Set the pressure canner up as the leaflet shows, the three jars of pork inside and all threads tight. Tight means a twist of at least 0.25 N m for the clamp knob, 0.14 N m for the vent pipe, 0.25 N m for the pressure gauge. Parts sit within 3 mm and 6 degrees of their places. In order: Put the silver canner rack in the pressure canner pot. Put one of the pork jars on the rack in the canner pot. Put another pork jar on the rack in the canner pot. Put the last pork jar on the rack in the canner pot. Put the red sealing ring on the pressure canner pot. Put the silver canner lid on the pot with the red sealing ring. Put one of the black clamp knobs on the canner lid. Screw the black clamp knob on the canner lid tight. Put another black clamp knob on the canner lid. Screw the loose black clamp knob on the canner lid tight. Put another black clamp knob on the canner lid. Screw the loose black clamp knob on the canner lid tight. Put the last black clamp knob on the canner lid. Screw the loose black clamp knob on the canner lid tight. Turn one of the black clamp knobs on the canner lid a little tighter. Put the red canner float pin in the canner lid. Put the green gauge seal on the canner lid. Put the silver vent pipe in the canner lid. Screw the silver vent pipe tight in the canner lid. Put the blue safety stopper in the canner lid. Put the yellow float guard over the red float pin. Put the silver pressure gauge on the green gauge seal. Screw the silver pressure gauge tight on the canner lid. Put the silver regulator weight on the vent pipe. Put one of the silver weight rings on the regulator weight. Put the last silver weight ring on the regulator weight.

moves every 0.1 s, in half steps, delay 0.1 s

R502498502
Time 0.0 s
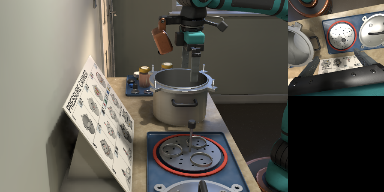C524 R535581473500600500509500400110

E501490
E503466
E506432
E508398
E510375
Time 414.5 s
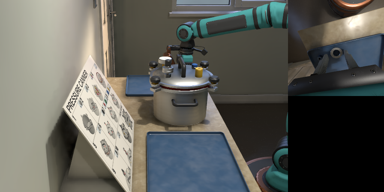C524 R552641616500600500502500400050

hold
hold
hold
R502498498500500500460
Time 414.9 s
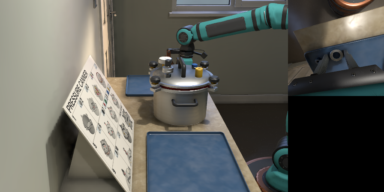C524 R552644616500600500502500400050

R502498498500500500460
R502498498500500500460
R502498498500500500490
R502494498500500500490
R502476500500500500490
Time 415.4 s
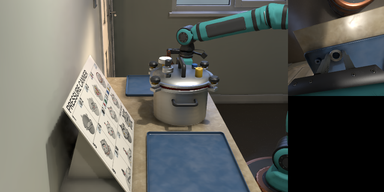C524 R552644616500600500502500400038

R502454500
R502428500
R502412500
R502414498
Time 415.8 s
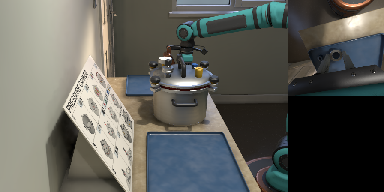C524 R552636616500600500502500400038

R502424498
R504448498
hold
hold
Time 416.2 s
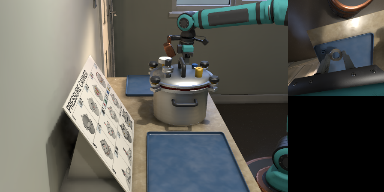C524 R552627616500600500502500400038

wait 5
R502498496
hold
hold
R500472494
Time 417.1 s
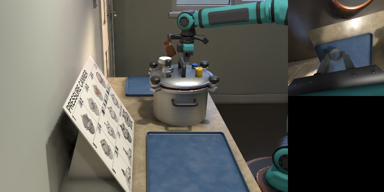C524 R552626616500600500502500400038

R498444488
R492410470
R487390448
R477382424
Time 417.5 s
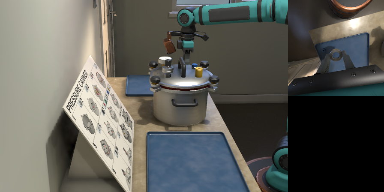C524 R552619614500600500502500400038

R471386404
R466396387
R464406377
R462416367
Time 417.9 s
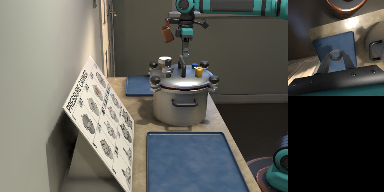C524 R547602600500600501502501400038

R460422363
R460428361
R460432359
R460436357
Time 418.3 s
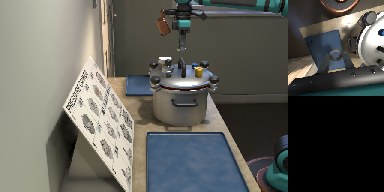C524 R541591580500600501502501400038

R458442353
R458444351
R458444353
R456446353
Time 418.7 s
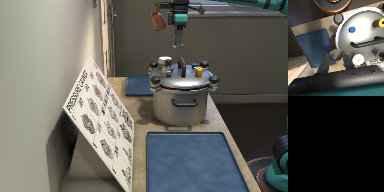C524 R534582559500600501502501400038

R456448353
R456458353
R458474357
R466500373
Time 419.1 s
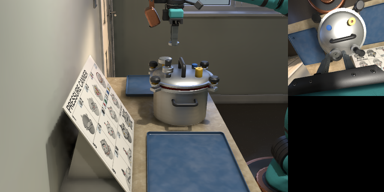C524 R528575537500600501502501400038

R474526400
R483546434
R493552464
R498540486
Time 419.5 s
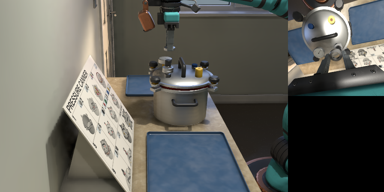C524 R523578523500600501502501400038

hold
R502508500
hold
hold
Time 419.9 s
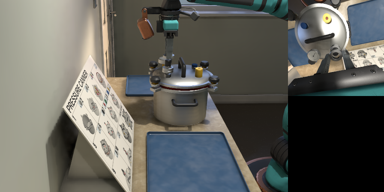C524 R523582521500600500502500400038

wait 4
R502498502
hold
hold
R500506504
R500514506500500502500
R500522506
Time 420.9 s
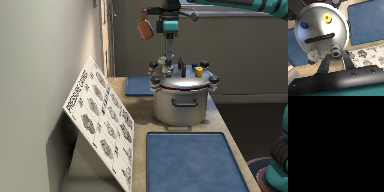C524 R523583522500600500502500400038

R500524504
R502530502
R500532500
R502532500
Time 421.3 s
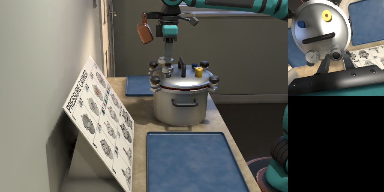C524 R523588522500600500501500400038

R502526500
hold
hold
hold
